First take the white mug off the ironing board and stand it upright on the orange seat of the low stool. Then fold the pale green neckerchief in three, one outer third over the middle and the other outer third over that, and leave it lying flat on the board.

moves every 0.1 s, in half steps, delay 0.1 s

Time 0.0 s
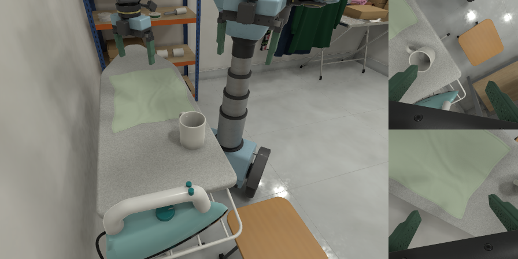C541 R455575424500600501588500453110e436529495 L531553380500600499588500453110e601510403

hold
R500504500 L500504500
R500512500e500512500 L500512500e500512500
R500526500e500526500 L500526500e500526500
R500538500e500538500 L500538500e500538500
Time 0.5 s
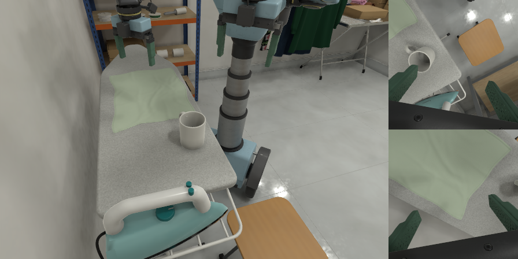C541 R455577424500600501588500453110e436530495 L531555380500600499588500453110e601511403

R500546500e500544500 L500546500e500544500
R500552500e500548500 L500552500e501548498
R500548500e500544500 L500546500e501544498
R500538500e500538500 L500538500e500538500
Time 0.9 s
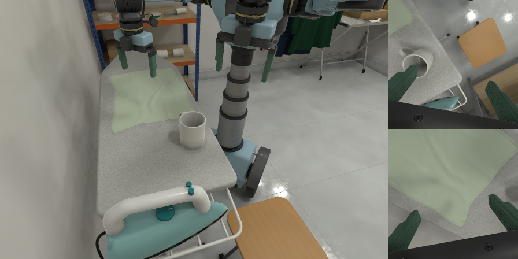C541 R455588424500600501588500453110e436540495 L531566380500600499588500453110e601520403

R500538500e500538500 L500540500e500540500
R500538500e500540500 L500540500e500540500
R500540500e500540500 L500540500e500538500
R500536500e500538500 L500536500e500538500
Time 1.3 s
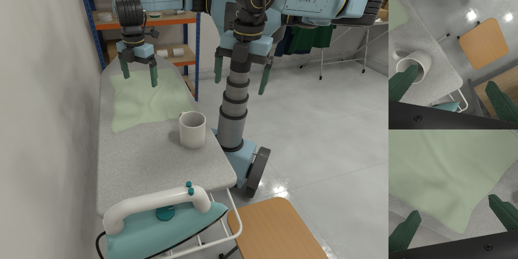C541 R455596424500600501588500453110e436548495 L531575380500600499588500453110e601529403

R500536500e500536500 L500536500e500538500
R500538500e500536500 L500538500e500538500
R500538500e500538500 L500538500e500538500
R500536500e500538500 L500536500e500536500
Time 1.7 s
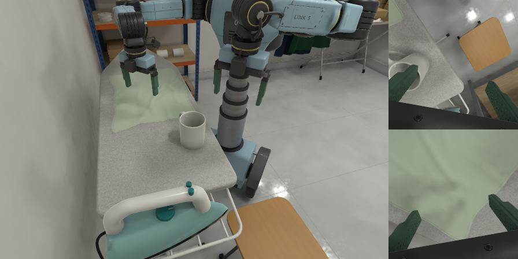C541 R455605424500600501588500453110e436557495 L531583380500600499588500453110e601537403

R500536500e500536500 L500534500e500536500
R500534500e500534500 L500534500e500536500
R500532500e500534500 L500534500e499534502
R500524500e500530500 L500524500e499530504
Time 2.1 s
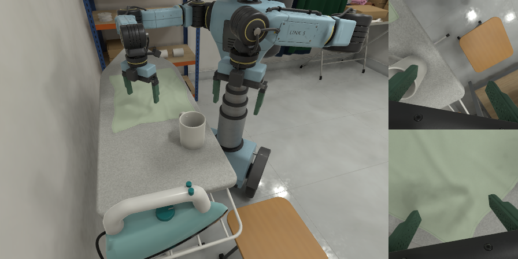C541 R455613424500600501588500453110e436565496 L531591380500600499588500453110e601545403

Re501520498 L500510500
R500502500
hold
hold
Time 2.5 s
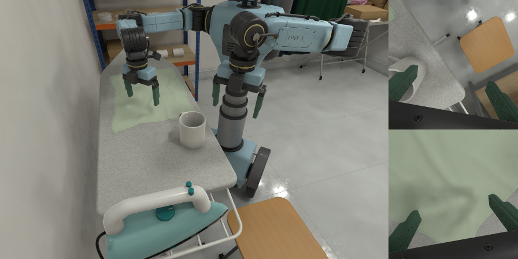C541 R455615424500600501588500453110e436569495 L531592380500600499588500453110e601549403

hold
L481498506494494500500
L462496511487486501500
L442496517482478502500
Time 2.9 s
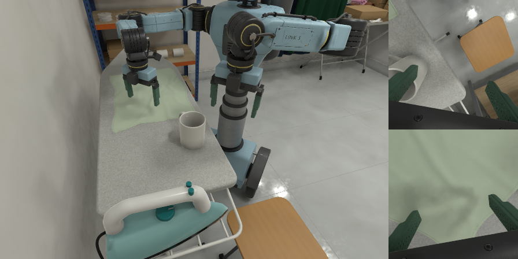C541 R455615424500600501588500453110e436569495 L529592380500600496590498456110e600548403

L431494519480474503500
L427494520476472506500
L425496519476472508500
L426502515476472508500
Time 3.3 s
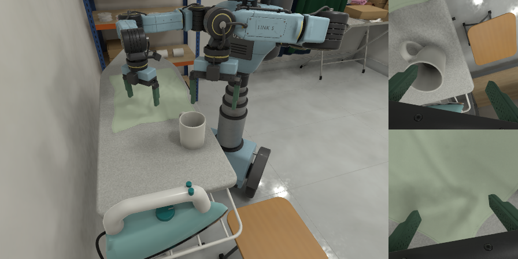C541 R455615424500600501588500453110e436569495 L516591384499598482596496472110e589546406

L431512506478474509500
L453526493480478508500e459504519
L477534481485484505500e478510509
L491522484492492504500e492506504
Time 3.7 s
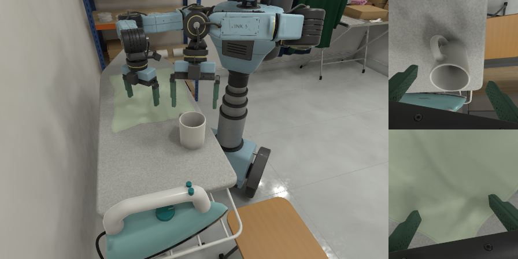C541 R455615424500600501588500453110e436569495 L502595385499594465600499494110e577545411

L498508493e500502500
hold
hold
L500524489493500502500
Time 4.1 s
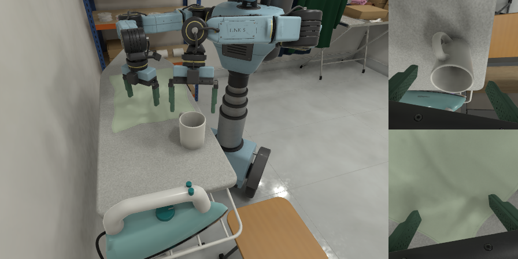C541 R455615424500600501588500453110e436569495 L501597383499593463600500496110e576546412

L500546477485500501500
L501558468483500500500
L501560468483500500500
L500552472489500500500
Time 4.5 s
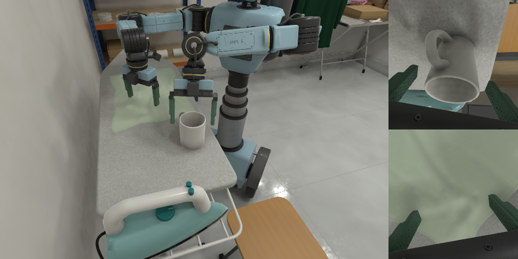C541 R455615424500600501588500453110e436569495 L501607378498588453600500496110e576550410

L499542478496500500500
L499524487
hold
hold
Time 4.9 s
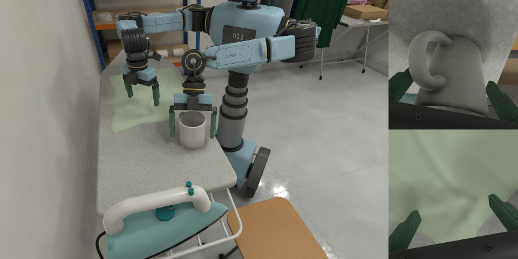C541 R455615424500600501588500453110e436569495 L501614374498587450600500496110e575555409

hold
L500500500500500500460
L500500500500500500460
L500500500500500500460
L500500500500500500460
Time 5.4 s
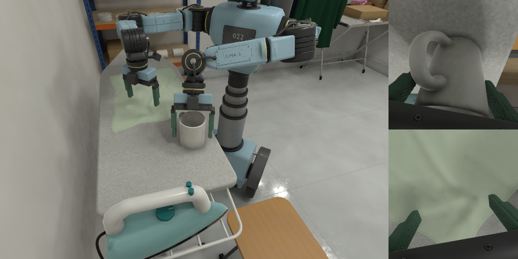C541 R455615424500600501588500453110e436569495 L501614374498587450600500496099e575555409

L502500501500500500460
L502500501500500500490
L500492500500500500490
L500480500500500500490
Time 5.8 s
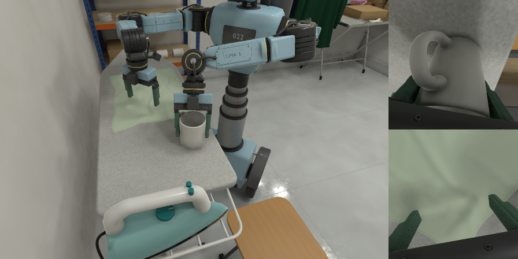C541 R455615424500600501588500453110e436570495 L501614374498587450600500496079e575555409

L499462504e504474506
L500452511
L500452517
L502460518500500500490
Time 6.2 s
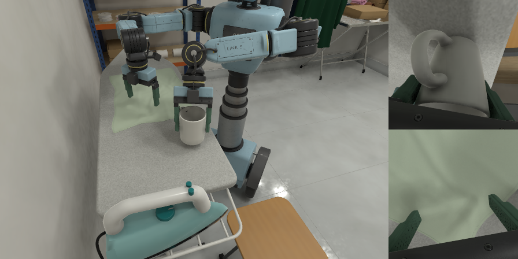C541 R455615424500600501588500453110e436569495 L501607375498587450600500496080e575551410

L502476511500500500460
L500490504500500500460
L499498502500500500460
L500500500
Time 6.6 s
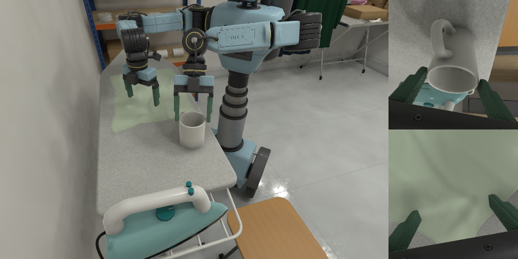C541 R455615424500600501588500453110e436569495 L501601378498587450600500496082e576548411

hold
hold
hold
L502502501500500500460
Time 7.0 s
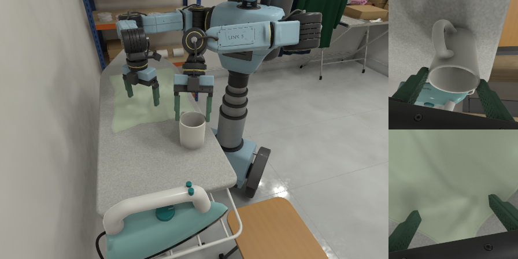C541 R455615424500600501588500453110e436569495 L501601378498587450600500496078e576548411

L500502500500500500532
hold
hold
hold
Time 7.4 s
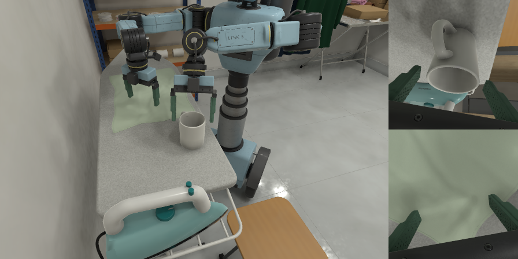C541 R455615424500600501588500453110e436569495 L501602378498586450600500496108e576548411

hold
hold
L501516498
L500532496
L499542491
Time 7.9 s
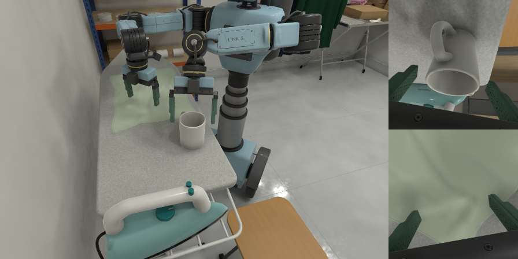C541 R455615424500600501588500453110e436569495 L501604377498587450600500496110e576549411

L499542487
L499540485
L499532485e494516498
L500518489e496504500
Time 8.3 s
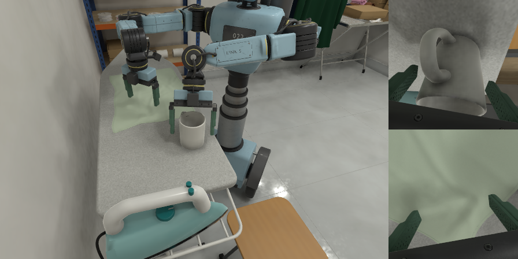C541 R455615424500600501588500453110e436569495 L501612375498587450600500496110e575554410

hold
hold
hold
L500500500500500500460
L500500500500500500460
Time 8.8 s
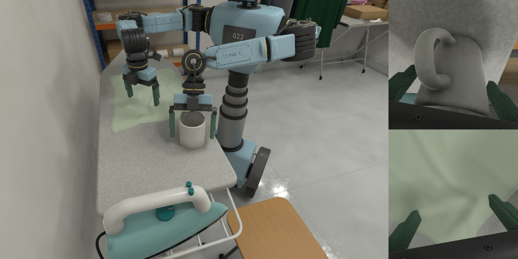C541 R455615424500600501588500453110e436569495 L501614373498587450600500496110e575555410

L500500500500500500460
L500500500500500500460
L500500500500500500460
L500500500500500500490
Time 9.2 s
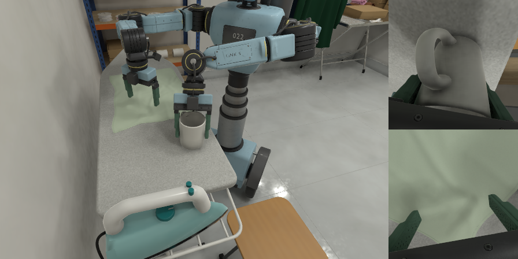C541 R455615424500600501588500453110e436569495 L501614373498586450600500496078e575555410

L500498500500500500490
L500486500500500500490
L499470502
L501456509
L501450515
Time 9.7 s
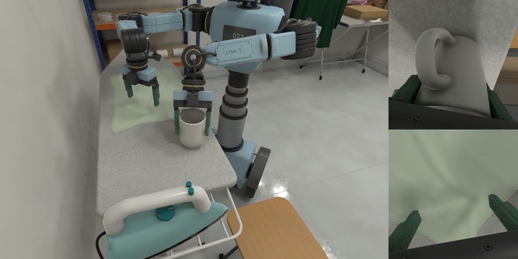C541 R455615424500600501588500453110e436569495 L501610374498586450600500496078e575553410

L500454517
L501464515
L501482509
hold
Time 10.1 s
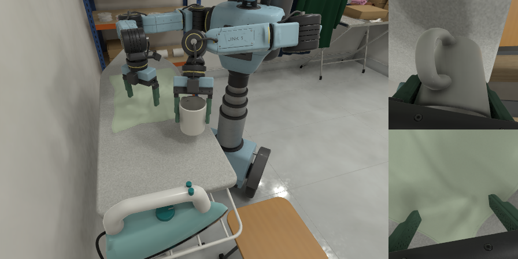C541 R455615424500600501588500453110e436569495 L501602377498586450600500496078e576549411

hold
L526490493500502500500
L558480483e560478482
L582472475502504501500e585474478
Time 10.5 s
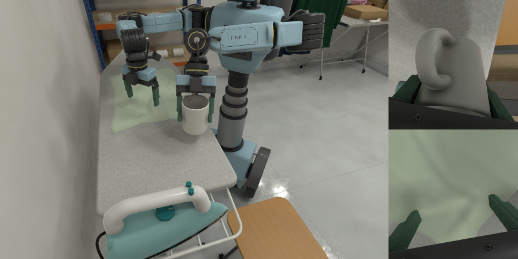C541 R455615424500600501588500453110e436569495 L504600376498586450600500495078e578548410

L593474473502504501500e596480478
L598484471500504500500e601490480
L601498469500504500500e602498485
L600516471501504498500e598510489
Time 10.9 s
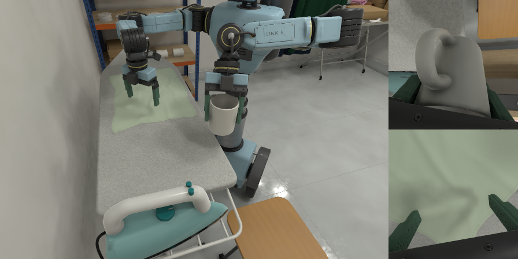C541 R455615424500600501588500453110e436569495 L525597370495587450600501492078e598544405

L595532474501504498500e592518494
L586552475500504500500e583530495
L577566477500504500500e573534497
L569576481e560538499
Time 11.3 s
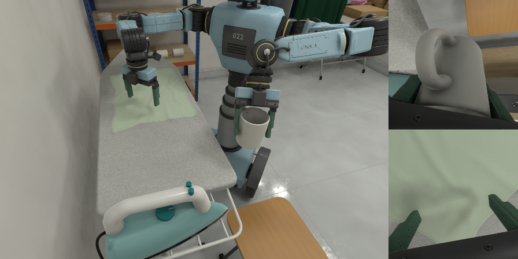C541 R455615424500600501588500453110e436569495 L545606364494587451599500488078e619548403

L562582483500502500500e553542501
L557584485500502500500e544542502
L554588486e542542503
L551588485500502500500e531538503
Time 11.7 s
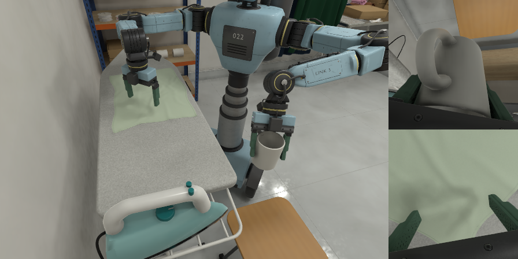C541 R455615424500600501588500453110e436570495 L558624360493587451599500487078e631557403

L550592487
L549592488500502500500
L549590488
L549592488
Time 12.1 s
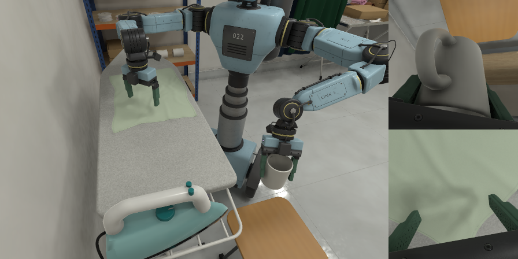C541 R455615424500600501588500453110e436569495 L569645357492587451599500485078e637566404

L547592488500502500500e511538504
L545592487e507536505
L545592489500502500500e503540503
L540594491e494542500
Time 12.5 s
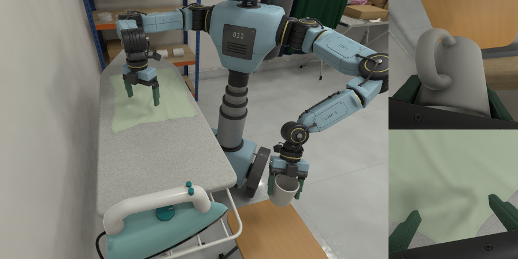C541 R455615424500600500588500453110e436569495 L579665354492587451599500484078e640575405

Re500500500 L537600492
L529596492500502500500
L523600496
L513604500
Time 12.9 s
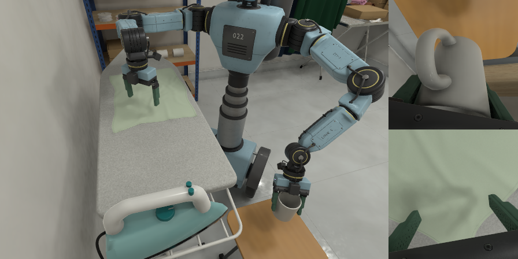C541 R455615424500600501588500453110e436569495 L587687352491587451599500483078e638586405

L504602501
L501590503
L499572502
L497538501e474528505
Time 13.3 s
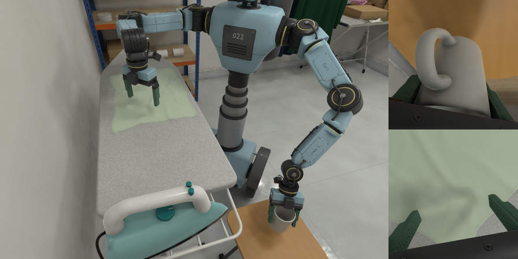C541 R455615424500600501588500453110e436569495 L588709351491587451598500482078e630601407

L497510501e491506501
Le499498497
hold
hold
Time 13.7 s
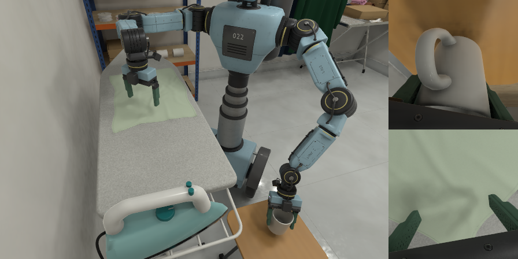C541 R455615424500600501588500453110e436569495 L588712351491587451598500483078e626605408

L501520503
L501542503
L499544502
L500532500
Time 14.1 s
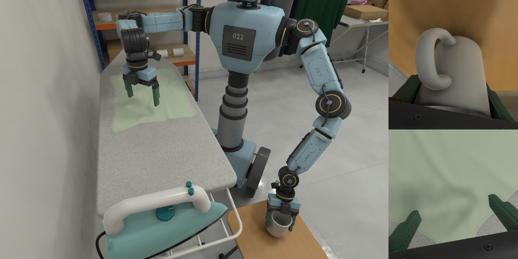C541 R455615424500600501588500453110e436569495 L588718351491587451598500482078e624609409

L502524501
L501520503
L500516504
L500516504
